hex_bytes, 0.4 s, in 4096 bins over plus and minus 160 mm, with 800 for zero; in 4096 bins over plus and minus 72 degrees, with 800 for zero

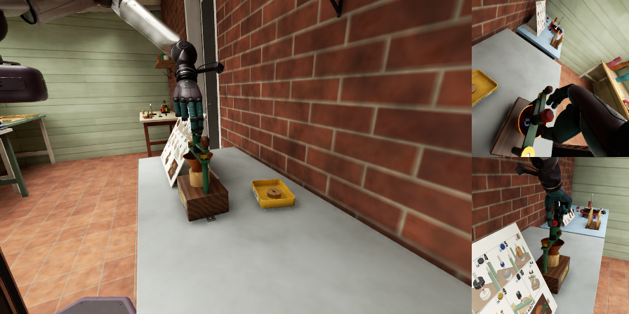R -116 104 604, -1 100 1, 23 1 -97, 43, tips 15 18 124, 23 76 126, 6 76 125, -10 40 66, -22 39 60. Base. Camera 348, 0 31 95, 100 2 0

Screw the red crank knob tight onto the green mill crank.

7FC8058098007FE2E68C7800800800800800800800800800800800800800800800800800800
